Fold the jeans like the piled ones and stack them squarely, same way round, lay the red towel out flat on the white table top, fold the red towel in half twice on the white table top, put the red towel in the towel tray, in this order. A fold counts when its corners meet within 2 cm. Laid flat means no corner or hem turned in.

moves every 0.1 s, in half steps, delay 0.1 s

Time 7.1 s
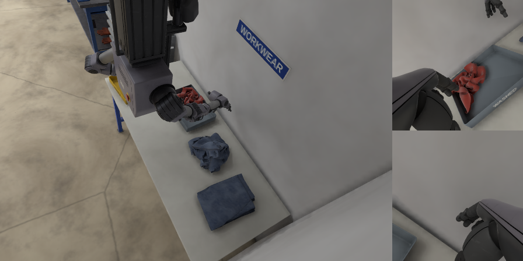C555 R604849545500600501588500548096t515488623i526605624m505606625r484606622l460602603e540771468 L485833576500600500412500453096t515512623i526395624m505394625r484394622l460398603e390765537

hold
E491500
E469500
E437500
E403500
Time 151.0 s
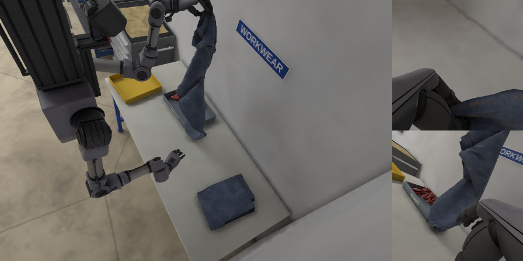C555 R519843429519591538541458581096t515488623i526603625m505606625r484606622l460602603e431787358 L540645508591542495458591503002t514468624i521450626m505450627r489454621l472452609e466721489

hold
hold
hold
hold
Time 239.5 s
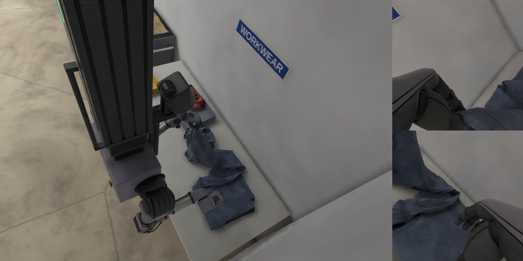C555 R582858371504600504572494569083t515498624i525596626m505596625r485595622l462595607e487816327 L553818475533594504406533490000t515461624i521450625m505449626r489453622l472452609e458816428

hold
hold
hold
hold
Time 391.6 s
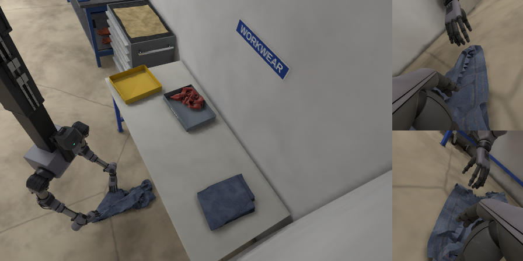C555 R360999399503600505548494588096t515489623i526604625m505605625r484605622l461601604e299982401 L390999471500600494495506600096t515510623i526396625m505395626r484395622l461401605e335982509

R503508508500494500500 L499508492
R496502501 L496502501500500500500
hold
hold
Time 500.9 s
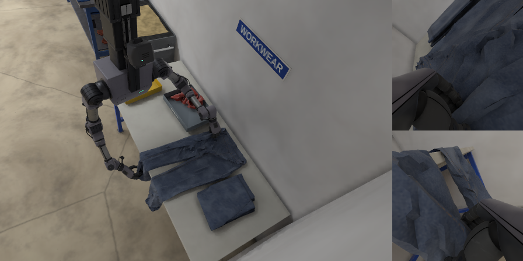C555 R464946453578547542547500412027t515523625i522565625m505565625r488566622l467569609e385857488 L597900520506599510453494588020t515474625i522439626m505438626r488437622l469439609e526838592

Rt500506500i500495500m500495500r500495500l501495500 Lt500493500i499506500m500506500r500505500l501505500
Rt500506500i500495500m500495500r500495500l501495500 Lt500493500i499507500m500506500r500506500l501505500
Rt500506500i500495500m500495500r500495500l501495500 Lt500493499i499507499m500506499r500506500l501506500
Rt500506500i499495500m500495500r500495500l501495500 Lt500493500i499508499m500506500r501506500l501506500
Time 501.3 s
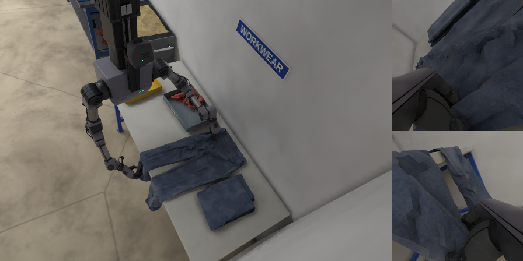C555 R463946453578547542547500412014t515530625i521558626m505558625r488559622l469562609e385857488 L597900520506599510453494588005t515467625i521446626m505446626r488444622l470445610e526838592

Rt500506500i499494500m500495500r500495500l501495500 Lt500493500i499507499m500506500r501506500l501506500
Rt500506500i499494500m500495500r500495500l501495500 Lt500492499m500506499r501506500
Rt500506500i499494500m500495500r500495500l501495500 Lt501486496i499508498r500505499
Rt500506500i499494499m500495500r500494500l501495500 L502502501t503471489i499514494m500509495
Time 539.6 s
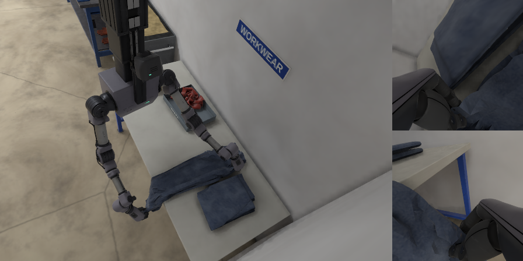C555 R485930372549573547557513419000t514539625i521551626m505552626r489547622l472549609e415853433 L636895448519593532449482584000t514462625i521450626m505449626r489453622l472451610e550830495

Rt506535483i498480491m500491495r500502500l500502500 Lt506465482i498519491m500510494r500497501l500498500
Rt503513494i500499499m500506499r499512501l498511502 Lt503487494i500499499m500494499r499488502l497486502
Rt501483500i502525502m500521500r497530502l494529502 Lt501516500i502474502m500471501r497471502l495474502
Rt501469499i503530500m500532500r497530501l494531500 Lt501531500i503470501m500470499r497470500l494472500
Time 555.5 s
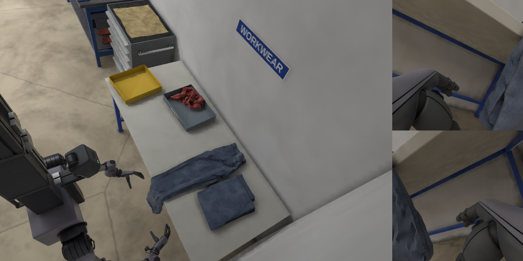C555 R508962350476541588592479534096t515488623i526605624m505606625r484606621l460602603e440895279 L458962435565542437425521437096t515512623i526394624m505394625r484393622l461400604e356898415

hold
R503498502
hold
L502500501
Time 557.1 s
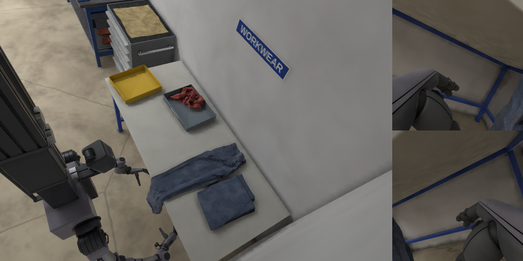C555 R524961357477541588592479534096t515488623i526605624m505606625r484606621l460602603e454895285 L475961442565542436425521438096t515512623i526394624m505394625r484393622l461400604e371898423

hold
hold
hold
hold
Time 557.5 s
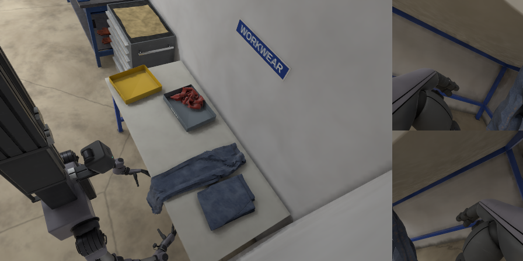C555 R521962355477541588592479534096t515488623i526605624m505606625r484606621l460602603e453895284 L472962441564542436425520437096t515512623i526394624m505394625r484394622l461400604e370898422

hold
hold
hold
L509504480497504501500t500499500i500501500m500501500r500501500l500501501
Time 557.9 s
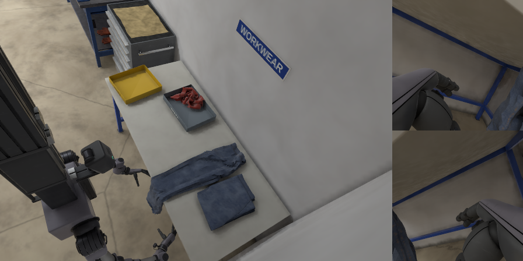C555 R521962355477541588592479534096t515488623i526605624m505606625r484606621l460602603e453895285 L472962441564542436425520437096t515512623i526394624m505394625r484394622l461400604e370898422

L516510459492506502500t500496501i500504501m500504500r500505500l501504502
L520512447489508503500t500493501i499507501m500508500r501508500l501507503
L520512447489510503500t500491501i499509501m500510500r501510499l502508503
L521510450491510504500t500490501i499510500m500510500r501510499l501507503
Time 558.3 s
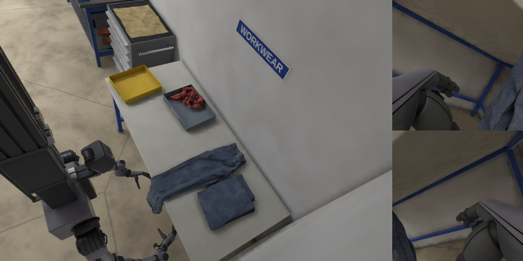C555 R521962355477541588592479534096t515488623i526605624m505606625r484606621l460602603e453895285 L475964432561540431422516440091t515506624i525401626m505400625r484400622l462405607e375899418

L522510453491508504500t500494500i500504500m500499500r500505500l500501501
L520512452491508504500t500490501i500503500m500502500r500504500l500501501
L519512449492508502500t500501500i500501500l501502501
L517510457495506502500t500499500i500504500m500505500r500504500
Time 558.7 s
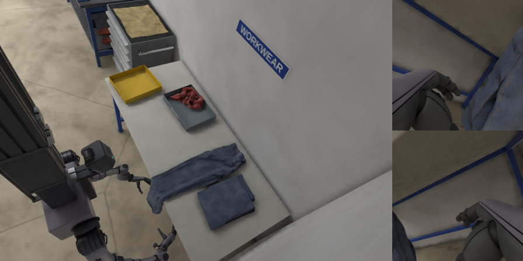C555 R521962355477541588592479534096t515488623i526605624m505606625r484606621l460602603e453895285 L478966423556537426418510444077t515498625i525407626m505404625r485408622l463409608e379899415

L518506469t500499499m500505500r500502500
L516504472t500493500i500503500m500502500
L516504472t501478499i499511500m500506500
L517506470t500499500i500499500m500501500r500501500
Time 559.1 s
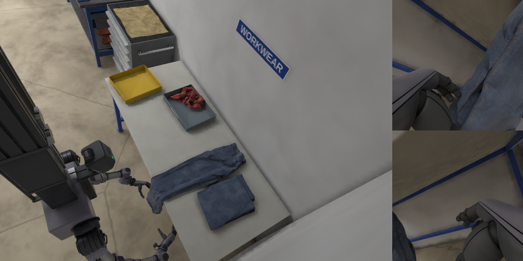C555 R521962355477541588592479534096t515488623i526605624m505606625r484606621l460602603e453895285 L482967415554535423417509446069t515494625i524411626m505410625r485411621l463411609e383900411

L517506470t500506500i500497500m500501500
L517504470
L516502472
L510502483
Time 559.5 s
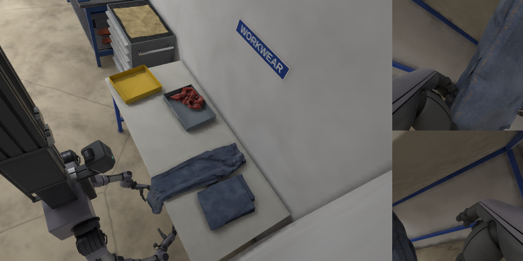C555 R521962355477541588592479534096t515488623i526605624m505606625r484606621l460602603e453895285 L485968409554535423417509446066t515493625i524412626m505412625r486412621l463411609e386900408

hold
hold
hold
hold
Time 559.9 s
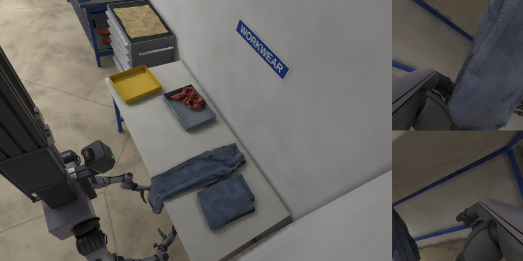C555 R521962355477541588592479534096t515488623i526605624m505606625r484606621l460602603e453895285 L486969407554535423417509445068t515494625i524411626m505412625r486412621l463411609e387900406

hold
L498500499
hold
hold
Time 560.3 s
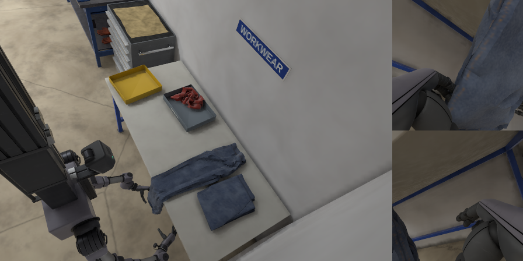C555 R521962355477541588592479534096t515488623i526605624m505606625r484606621l460602603e453895285 L486969407554535423417509445068t515494625i524411626m505412625r486412621l463411609e387900406

hold
hold
Lt500502500i500499500
Lt500498500i500502500m500504500r500504500l501503500
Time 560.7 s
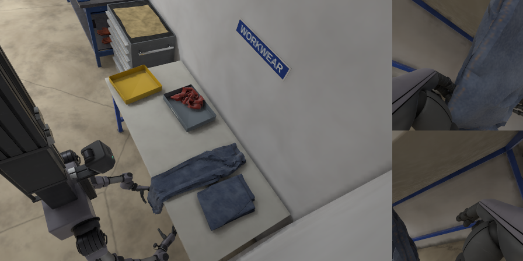C555 R521962355477541588592479534096t515488623i526605624m505606625r484606621l460602603e453895285 L486969407554535423417509445068t515494625i524411626m505412625r486412621l463411609e387900406

Li500503500m500505500r500505500l501505500
Lm500505500r500505500l501504500
Lt500497500i500503500m500505500r500505500l500500499
Li500504500m500505500r500505500l499497498
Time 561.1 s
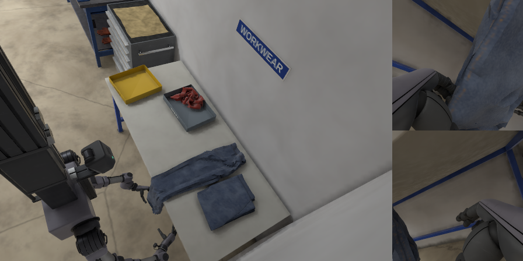C555 R521962355477541588592479534096t515488623i526605624m505606625r484606621l460602603e453895285 L486969407554535423417509445062t515493625i524414626m505417625r486417621l465419611e387900406

Lt500497500m500505500r500505500l499497498
Lt500497500i500504500m500505500r500505500l499497498
Lt500496500i500504500m500505500r500505500l499497498
Li500504500m500505500r500505500l498492498
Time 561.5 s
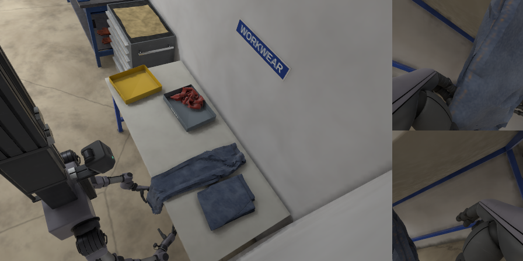C555 R521962355477541588592479534096t515488623i526605624m505606625r484606621l460602603e453895285 L486969407554535423417509445053t515489625i524419626m505423625r487423622l465420611e387900406

Lt500496500i500505500m500505500r500505500
Lt500495500i499505500m500505500r500505500
Li499506500m500505500r500505500
Lt500495500i499506500m500505500r500505500
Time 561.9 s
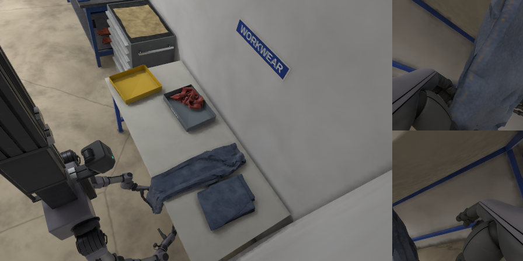C555 R521962355477541588592479534096t515488623i526605624m505606625r484606621l460602603e453895285 L486969407554535423417509445040t515483625i523426626m505430626r487430622l464413610e387900406

Lt500495500i499506500m500505500r500505500
Lt500495500i499506500m500506500r500505500
Lt500494500i499507500m500506500r500505500
Lt500494500i499507500m500506500r500505500
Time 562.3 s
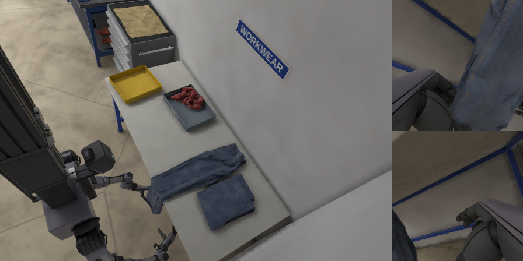C555 R521962355477541588592479534096t515488623i526605624m505606625r484606621l460602603e453895285 L486969407554535423417509445027t515478625i522433626m505438626r488437622l464413610e387900406

Lt500494500i499507500m500506500r500505500
Lt500494500i499507500m500506500r500505500
Lt500494499i499507499m500506499r500505500
Lt500494499i499507499m500506499r500505500
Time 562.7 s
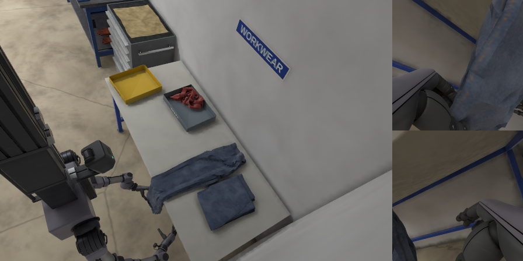C555 R521962355477541588592479534096t515488623i526605624m505606625r484606621l460602603e453895285 L486969407554535423417509445013t515471625i521441626m505444626r488442622l464413610e387900406

Lt500495500i499507500m500505500r500505500
Lm500504500r500505500
Lt500496500i499506499m500505500r500505500
Lt500494500i499506498r500505500
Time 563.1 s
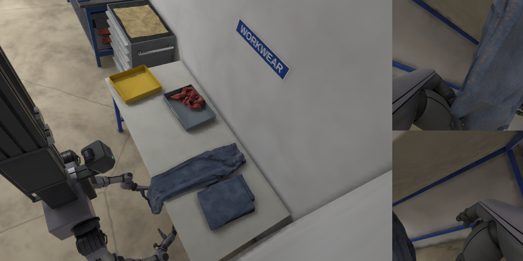C555 R521962355477541588592479534096t515488623i526605624m505606625r484606621l460602603e453895285 L486969407554535423417509445004t515467625i521447626m505450626r489448622l464413610e387900406

Lt500493499r500504500
Lt501489497i499507498m500504498
Lt502475490i499515494m500508496
Lt504463483i498522490m500512494l500501500
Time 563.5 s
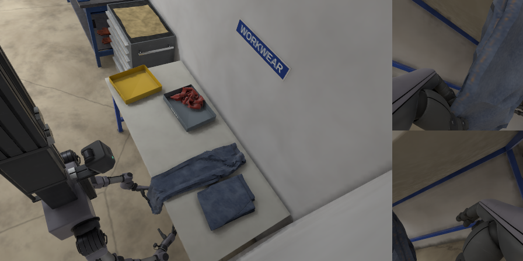C555 R521962355477541588592479534096t515488623i526605624m505606625r484606621l460602603e453895285 L486969407554535423417509445001t515467625i521450626m505451626r489453622l464413610e387900406

Lt505461480i498522489m500512493
Lm500512493
Lt505461480
Ll499496499
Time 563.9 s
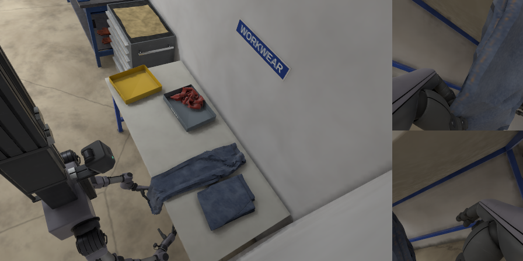C555 R521962355477541588592479534096t515488623i526605624m505606625r484606621l460602603e453895285 L486969407554535423417509445000t515466625i521451625m505451626r489452622l465418611e387900406

L500500500
hold
hold
hold
hold
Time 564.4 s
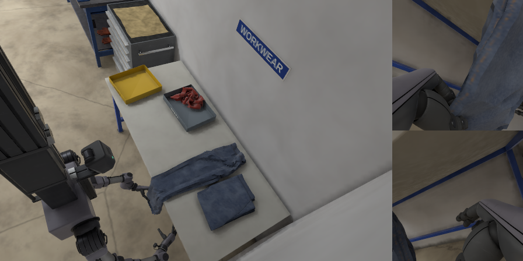C555 R521962355477541588592479534096t515488623i526605624m505606625r484606621l460602603e453895285 L486969407554535423417509445000t515466625i521451625m505451626r489452622l464414610e387900406

hold
R494504506500496504500 L488498493498500503500
R489506515502492508500 L477496487495500504500
R487506518503490511500 L470496483494500506500
R486508517503488511500 L472494484496500507500
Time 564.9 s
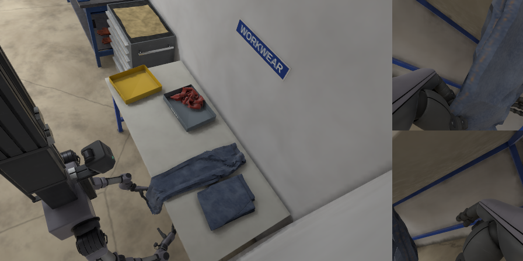C555 R520963357472539588591482537096t515488623i526605624m505606625r484606621l460602603e454895286 L483968405553535423416506445000t515466625i521451625m505451626r489452622l464414610e384900404

R487508518501488510500 L472494484496500507500
R490508517501488510500 L472494484495500504500
R490508517501490510500 L472494484495500504500
R487508518503490511500 L474496485496500507500
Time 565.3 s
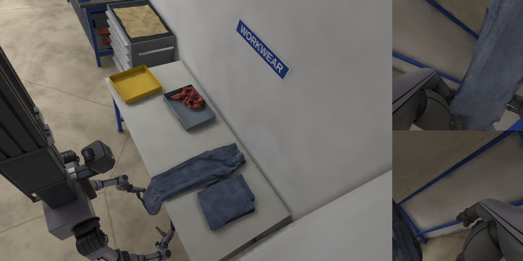C555 R517964361462535585589489544096t515488623i526605624m505606625r484606621l460602603e459895291 L477967402551535422416500445000t515466625i521450625m505451626r489452622l464414610e376901399

R487508518502488513500 L474496485496500507500
R490506517501490510500 L476496486495500504500
R494504510500494504500 L485496489496500503500
hold
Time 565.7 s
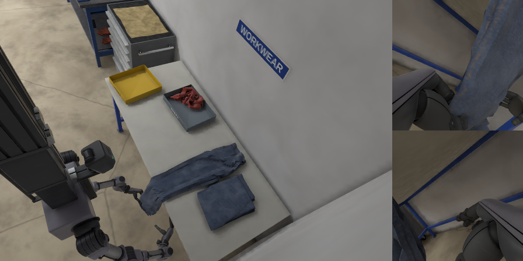C555 R514966365454531583586494550096t515488623i526605624m505606625r484606621l460602603e465893297 L472966399550535421417495445000t515466625i521450625m505451626r489452622l464414610e371900394

L497500498
hold
hold
hold
hold
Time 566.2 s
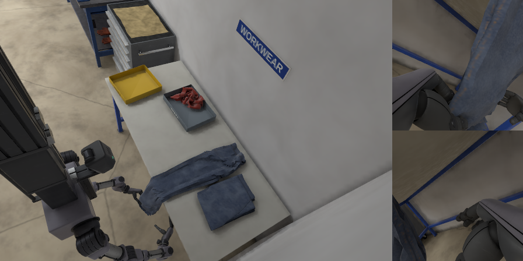C555 R514966365453531583586495551096t515488623i526605624m505606625r484606621l460602603e465893298 L471966399550535421417495445000t515466625i521450625m505451626r489452622l464414610e370900394

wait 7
R487500511499496502500
R476502523496492503500
R470502529494492503500
R470500529494492503500
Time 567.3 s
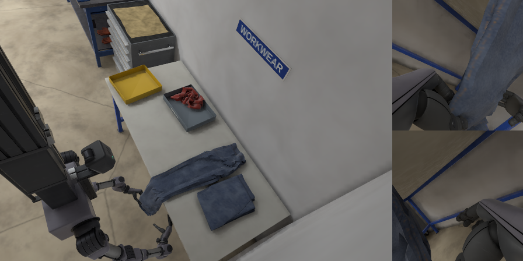C555 R511966368450532580584497554096t515488623i526605624m505606625r484606621l460602603e463894298 L472966399550535421417495445000t515466625i521450625m505451626r489452622l464414610e370900394

R469502526495492502500
R473502528495494502500
R476502530497496501500
R478502536
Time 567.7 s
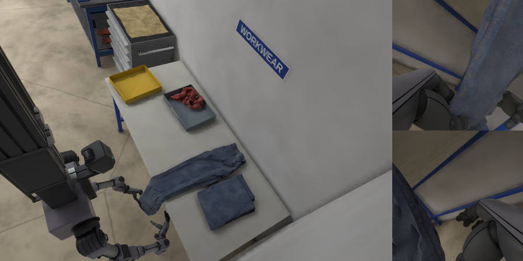C555 R505966374446534577582500558096t515488623i526605624m505606625r484606621l460602603e457896300 L472966399550535421417495445000t515466625i521450625m505451626r489452622l464414610e370900394

R479504534
R479502534
R479502534
R478504536
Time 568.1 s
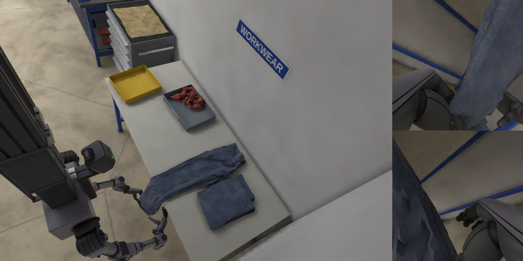C555 R501967381445534576581500558096t515488623i526605624m505606625r484606621l460602603e453897304 L472966399550535421417495445000t515466625i521450625m505451626r489452622l464414610e370900394

R480504535
R480502535
R481504533
R481504533
